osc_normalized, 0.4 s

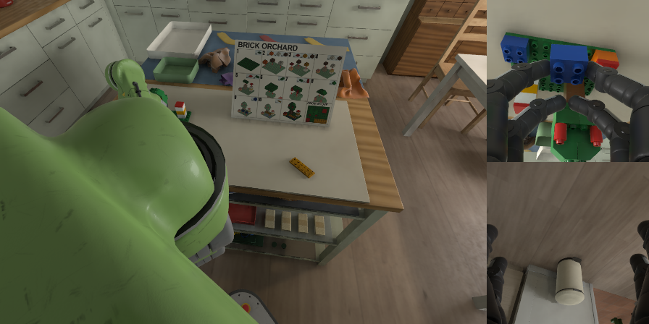R 156 -588 818, -6 -20 -98, 96 -27 0, 126, tips 18 -74 147, 18 74 147, -18 74 147, -18 -74 147. L 221 773 960, 22 35 -91, -84 54 0, 27, tips 18 21 147, 18 -22 147, -18 -9 142, -18 9 142. Base. Head 52 52. Camera 77 61 1516, 38 48 -79, 79 -62 0

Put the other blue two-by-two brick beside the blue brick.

[0.000, 0.000, 0.000, 0.000, 0.000, 0.000, -1.00, 0.000, 0.000, 0.000, 0.000, 0.000, 0.000, 0.000, 0.000, 0.000, 0.000, 0.000, 0.000, 0.073, 0.095, -0.165, -0.012, 0.003, -0.107, 0.81, 0.000, 0.000, 0.000, 0.000, 0.000, 0.000, 0.000, 0.000, 0.000, 0.000, 0.000, 0.000, 0.000, 0.000, 0.000, 0.000, 0.000]
